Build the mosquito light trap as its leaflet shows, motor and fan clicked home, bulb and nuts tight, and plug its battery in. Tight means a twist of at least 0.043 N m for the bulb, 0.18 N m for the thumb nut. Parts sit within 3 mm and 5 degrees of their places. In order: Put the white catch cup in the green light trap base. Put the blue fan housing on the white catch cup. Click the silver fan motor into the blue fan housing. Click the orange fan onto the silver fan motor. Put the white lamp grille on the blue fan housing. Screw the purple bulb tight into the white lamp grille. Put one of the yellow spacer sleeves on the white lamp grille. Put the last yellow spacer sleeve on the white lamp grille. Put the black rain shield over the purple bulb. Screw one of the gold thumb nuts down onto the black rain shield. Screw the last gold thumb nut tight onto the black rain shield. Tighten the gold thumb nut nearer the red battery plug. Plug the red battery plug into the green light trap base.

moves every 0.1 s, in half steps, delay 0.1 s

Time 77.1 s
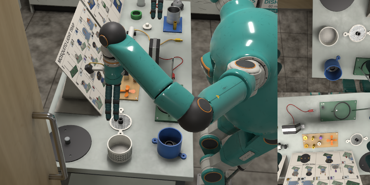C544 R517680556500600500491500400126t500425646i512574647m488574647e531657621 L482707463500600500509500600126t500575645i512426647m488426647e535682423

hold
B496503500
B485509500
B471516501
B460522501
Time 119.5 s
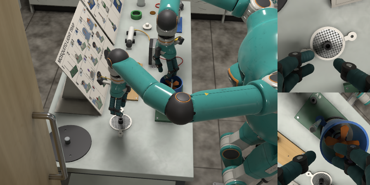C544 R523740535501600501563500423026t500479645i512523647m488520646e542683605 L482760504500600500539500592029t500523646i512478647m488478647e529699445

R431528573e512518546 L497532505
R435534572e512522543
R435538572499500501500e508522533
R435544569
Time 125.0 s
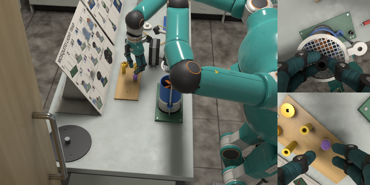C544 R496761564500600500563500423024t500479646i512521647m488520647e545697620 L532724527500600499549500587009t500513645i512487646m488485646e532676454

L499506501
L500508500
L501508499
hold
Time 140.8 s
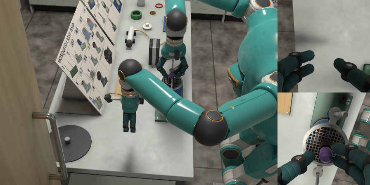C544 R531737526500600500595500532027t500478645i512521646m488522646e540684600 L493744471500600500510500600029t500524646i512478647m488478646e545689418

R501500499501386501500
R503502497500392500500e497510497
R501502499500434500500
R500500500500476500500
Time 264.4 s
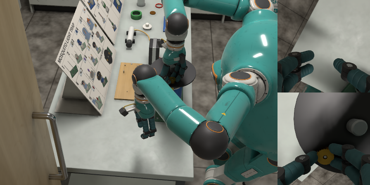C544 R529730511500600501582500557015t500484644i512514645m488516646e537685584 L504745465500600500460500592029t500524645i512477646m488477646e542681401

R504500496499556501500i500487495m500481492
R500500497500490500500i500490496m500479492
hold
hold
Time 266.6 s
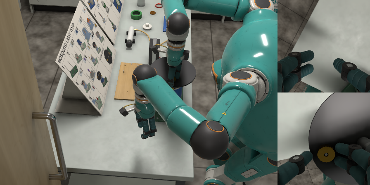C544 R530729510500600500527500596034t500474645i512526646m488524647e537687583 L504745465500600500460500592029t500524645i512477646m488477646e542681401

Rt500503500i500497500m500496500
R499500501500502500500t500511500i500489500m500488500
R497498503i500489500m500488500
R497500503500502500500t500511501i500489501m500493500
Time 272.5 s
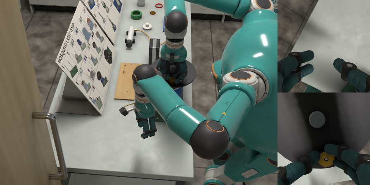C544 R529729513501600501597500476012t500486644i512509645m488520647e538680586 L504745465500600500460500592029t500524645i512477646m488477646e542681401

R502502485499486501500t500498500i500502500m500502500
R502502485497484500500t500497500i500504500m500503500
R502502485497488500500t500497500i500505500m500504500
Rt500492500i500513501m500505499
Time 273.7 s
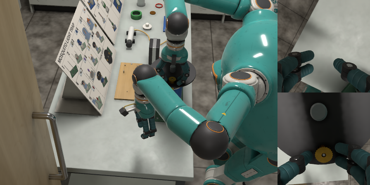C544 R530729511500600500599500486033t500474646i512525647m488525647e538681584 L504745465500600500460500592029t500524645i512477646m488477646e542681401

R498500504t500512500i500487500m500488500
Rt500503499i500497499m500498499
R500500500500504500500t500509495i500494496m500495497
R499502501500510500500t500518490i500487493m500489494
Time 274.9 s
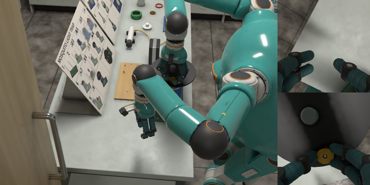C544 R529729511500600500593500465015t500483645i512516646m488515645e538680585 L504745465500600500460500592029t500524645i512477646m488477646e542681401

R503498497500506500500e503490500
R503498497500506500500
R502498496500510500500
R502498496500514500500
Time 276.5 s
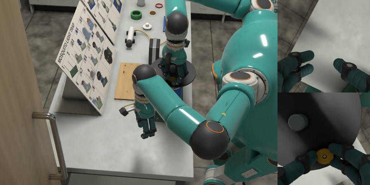C544 R530729511500600500580500440015t500483645i512515646m488515646e539678585 L504745465500600500460500592029t500524645i512477646m488477646e542682401

R501500499500508500500
R501500499500508500500
R501500499500510500500
R501500499500514500500
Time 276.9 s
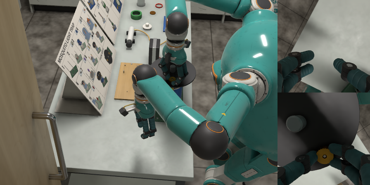C544 R530729511500600500577500436015t500483645i512515646m488515645e539677585 L504745465500600500460500592029t500524645i512477646m488477646e542682401

R501498499500518500500
R500498497500520500500
R500500497500518500500
R500500500500496500500
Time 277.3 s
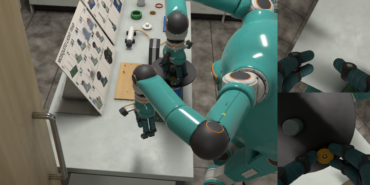C544 R530729511500600500569500428015t500483645i512515646m488515645e539677585 L504745465500600500460500592029t500524645i512477646m488477646e542682401

hold
hold
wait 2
R501500499500500500500t500515493i500490496m500490496
R501500499500496500500t500504498i500497499m500498499
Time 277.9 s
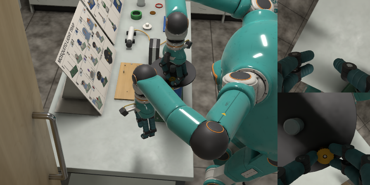C544 R530729511500600500571500430015t500483645i512515646m488515645e539677585 L504745465500600500460500592029t500524645i512477646m488477646e542682401

R501492499500490500500t500499500i500501500m500501500
R500482500500484500500t500498500i500502500m500502500
R500468503500474500500t500497500i500503500m500503500
R500460508500462500500t500495500i500505500m500505500
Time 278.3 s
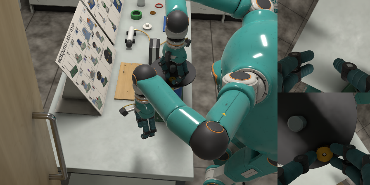C544 R530728511500600500576500435020t500481645i512517646m488517646e539677585 L504745465500600500460500592029t500524645i512477646m488477646e542682401

R501464526500446500500t500495500i500506500m500506500
R505472544500432500500t500496500e505498541
R505486565501426501500i500503500m500504500e505506560
R504496577501424501500m500502501e516496574
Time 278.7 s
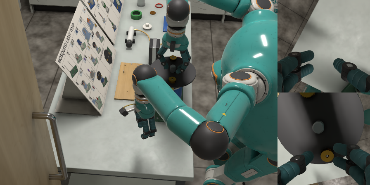C544 R530720518500600500597500475030t500475645i512523646m488522646e540676590 L504745465500600500460500592029t500524645i512477646m488477646e542681401

R506500581501424499500e516504577
R507498577501424499500e517510573
R508506566500424500500e522506566
R507514553500426500500e517508552
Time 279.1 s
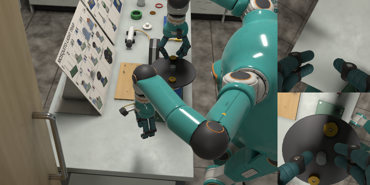C544 R532720535499600500595501531032t500475645i512524646m488524647e543677606 L504745465500600500460500592029t500524645i512477646m488477646e542681401

R505526533501438499500e507520532
R502536517501454499500
R500534506501472501500
R500524500501486501500
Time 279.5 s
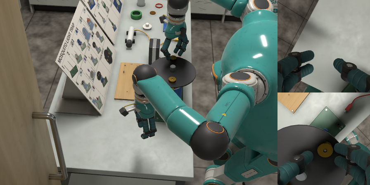C544 R532726542500600500574500567032t500475645i512524646m488524647e545681614 L504745465500600500460500592029t500524645i512477646m488477646e542682401

R501516499
R501510499
hold
hold
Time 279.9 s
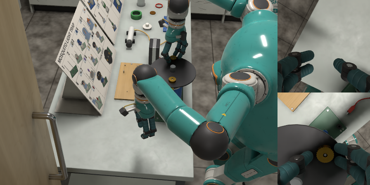C544 R533729541499600500572500570032t500475645i512524646m488524647e545684614 L504745465500600500460500592029t500524645i512477646m488477646e542682401

hold
R500500500t500508500i500493500m500491500
R499502501500502500500t500511500i500489500m500488500
Rt500511500i500489500m500488500
R501500501500502500500t500501499i500499499m500498499
R501500501500506500500t500509496i500493497m500493497
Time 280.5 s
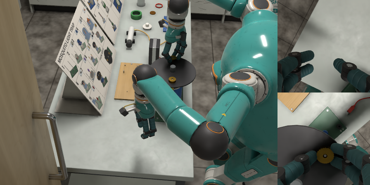C544 R533729542499600500572500569018t500482646i512518647m488516647e545684614 L504745465500600500460500592029t500524645i512477646m488477646e542682401

R500500500500514500500t500518491i500487494m500487494
R500500500500522500500t500523489i500484494m500484493
R500500500500530500500i500485494
R500500503500532500500t500522490i500483494m500483493
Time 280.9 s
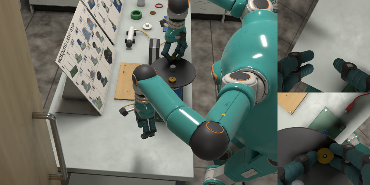C544 R533729542499600500579500562016t500483645i512517646m488515646e545683614 L504745465500600500460500592029t500524645i512477646m488477646e542682401

R500500503500532500500
R500498503500532500500
R501498501500532500500
R501500501500526500500
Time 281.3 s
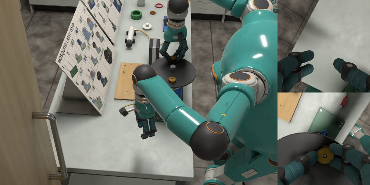C544 R533729542500600500591500542015t500483645i512516646m488514646e545682614 L504745465500600500460500592029t500524645i512477646m488477646e542682401

R501500501500518500500
R500498503500512500500
R500498503500512500500e505488503
R500500503500512500500
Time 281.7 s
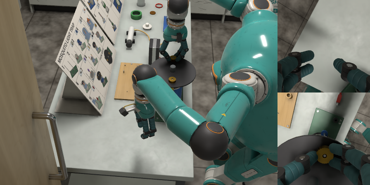C544 R533729542500600500596500529015t500483645i512516646m488514646e545682614 L504745465500600500460500592029t500524645i512477646m488477646e542682401

R501500501500512500500
R501500501500512500500
R501498501500512500500
R500500500500500500500
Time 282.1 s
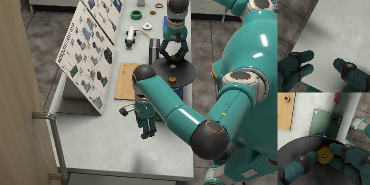C544 R532729542500600501598500521015t500483645i512516646m488514646e546680614 L504745465500600500460500592029t500524645i512477646m488477646e542681401

hold
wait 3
R501500501500500500500t500521491i500485494m500486495
Rt500510497i500493498m500494498
R500500500500500500500t500499500i500501500m500501500
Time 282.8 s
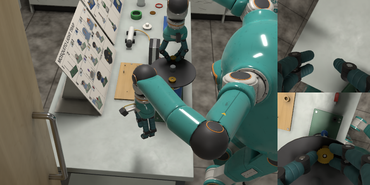C544 R532729542500600501598500522015t500483645i512516646m488514646e546680614 L504745465500600500460500592029t500524645i512477646m488477646e542681401

R500496500t500498500i500502500m500502500
R499476501500506500500t500497500i500503500m500503500
R493456507500512500500t500497500i500503500m500503500
R468462524500518500500t500495500i500506500m500507500 L500500500
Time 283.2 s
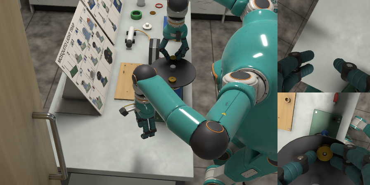C544 R532727542500600501598500521020t500480645i512518646m488517646e546679614 L504745465500600500460500592029t500524645i512477646m488477646e542681401

R441484539500524500500
R429510547500530500500e509506522
R428530549500534500500t500498500
R425544551499532501500
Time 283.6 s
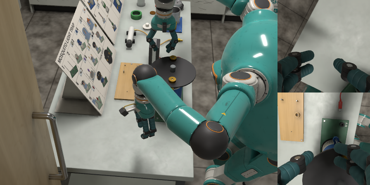C544 R520724550500600500600500500031t500475645i512524646m488524646e548678617 L504745465500600500460500592029t500524645i512477646m488477646e542681401

R421550555499530501500
R419554557501528501500
R419552554501526501500
R427548547501524501500e494526500
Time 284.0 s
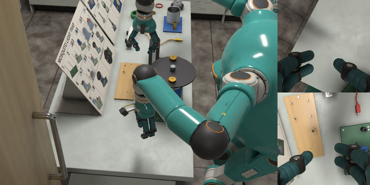C544 R503735562500600500598500478033t500475645i512524646m488524646e548685621 L504745465500600500460500592029t500524645i512477646m488477646e542682401

R438544542501522501500e495520497
R452538533500516503500e493516495
R462528523499512501500
R478514512
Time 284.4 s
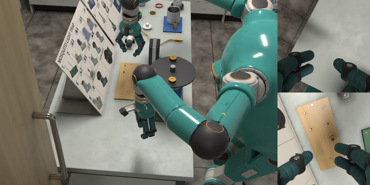C544 R491744571500600500593500464033t500474645i512524646m488524646e546690620 L504745465500600500460500592029t500524645i512477646m488477646e542681401

R494504503501502501500
hold
hold
B499500500
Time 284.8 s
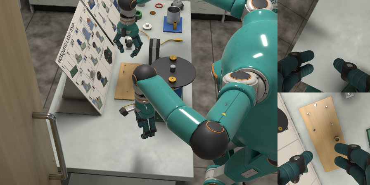C544 R489745571500600500593500463033t500474645i512524646m488524646e546692620 L504745465500600500460500592029t500524645i512477646m488477646e542681401

B493498500
R500500500 B480495500
B466492500
B454490500
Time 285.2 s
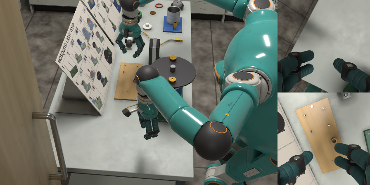C544 R493746571500600500593500463033t500474645i512524646m488524646e549692619 L508746465501600500460501592029t500524645i512477646m488477646e545681401

B446488500
B442487499
B442486499
B446487500
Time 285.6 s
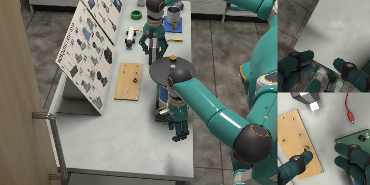C544 R518745568500600500593500462033t500474645i512524646m488524646e572692617 L533745462500600500460500592029t500524645i512477646m488477646e568681399

B454489500
B465492500
B478495500
hold
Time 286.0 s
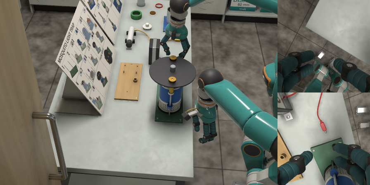C544 R538745566499600500593501462033t500474645i512524646m488524646e593692615 L553745460499600500460500592029t500524645i512477646m488477646e588681397

hold
hold
hold
hold
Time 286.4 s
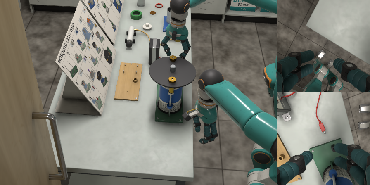C544 R537745567500600500593500462033t500474645i512524646m488524646e595692615 L552745460500600500460500592029t500524645i512477646m488477646e590681396

hold
hold
hold
hold
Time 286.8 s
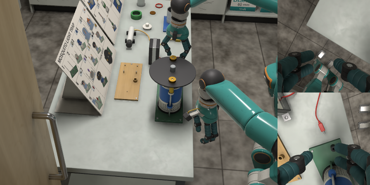C544 R538745566500600500593500462033t500474645i512524646m488524646e595692615 L552745460500600500460500592029t500524645i512477646m488477646e590681396

R501502501
R501518507499500501500t500502500i500499500m500499500
R499538514496500501500t500508498i500494499m500494499
R502554520491500502500t500502500i500499500m500499500
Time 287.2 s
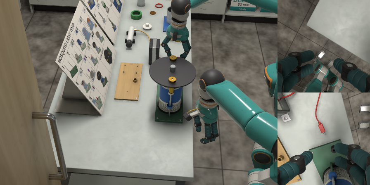C544 R538748567499600500593501462031t500475645i512524646m488524646e595692616 L553745460500600500460500592029t500524645i512477646m488477646e590681396

R506562524490500504500t500508497i500493498m500493498
R506564524491500502500t500498501i500501500m500501500
R506562519494500503500t500504499i500497499m500497499
R502552509496500501500t500506499i500495499m500495499
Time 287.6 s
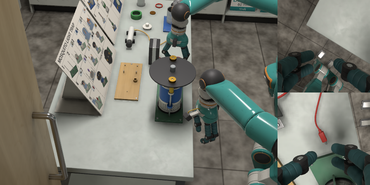C544 R539761572497600493593500462022t500480644i512520645m488520645e598701622 L553745460500600500460500592029t500524645i512477646m488477646e590681396

R501538501e504514504
R500520500t500496502i500502502m500503502
Ri500505502m500505502
Rt500493502
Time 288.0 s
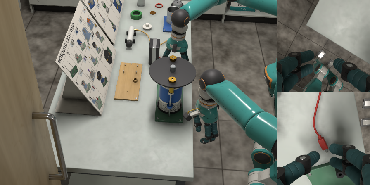C544 R539768573497600492593500462017t500483644i512517646m488518646e599704624 L553745460500600500460500592029t500524645i512477646m488477646e590681396

hold
R500500500500498500500i500501500
R497496503500484500500
R496492504500468500500
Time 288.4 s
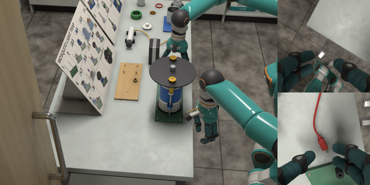C544 R539768573497600492593500464026t500478645i512521647m488521647e599705624 L553745460500600500460500592029t500524645i512477646m488477646e590681396

R496492501500462500500
R497494503500464500500
R499502501500470500500
R499510501500478500500
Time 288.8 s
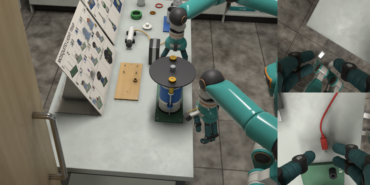C544 R538766574499600491599500490026t500478645i512521647m488521647e599705623 L553745460500600500460500592029t500524645i512477646m488477646e590681396

R499508501500488500500
R499502501
hold
hold
R499514499
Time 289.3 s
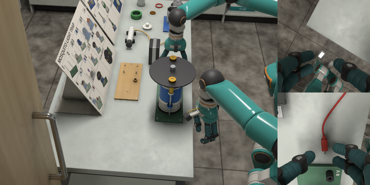C544 R538768574500600491600500498026t500478645i512521647m488521647e599706622 L553745460500600500460500592029t500524645i512477646m488477646e590681396

R497528500501500501500
R499538501
R499540501
R499536501
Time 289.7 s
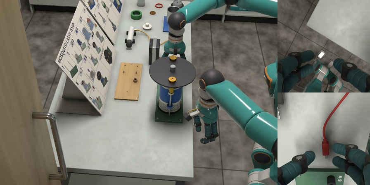C544 R538772574500600492600500498026t500478645i512521647m488521647e598708622 L553745460500600500460500592029t500524645i512477646m488477646e590681396

R499526499e499506499
R500514500
hold
hold
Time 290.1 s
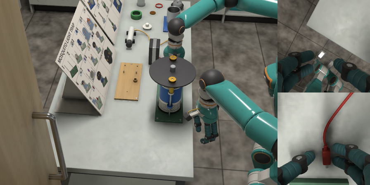C544 R538778574500600492600500498026t500478645i512521646m488521647e598710622 L553745460500600500460500592029t500524645i512477646m488477646e590682396

hold
R501502499t500505500i500496500m500495500
hold
R503502500t500505500i500496500m500495500
Rt500505500i500496500m500495500
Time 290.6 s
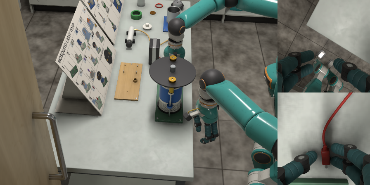C544 R538778574500600492600500498019t500482645i512518646m488517647e598710622 L553745460500600500460500592029t500524645i512477646m488477646e590682396

R500500500t500505500i500496500m500495500
Rt500505500i500496501m500495500
Rt500505500i500496501m500494500
Rt500499500i500496500m500499499
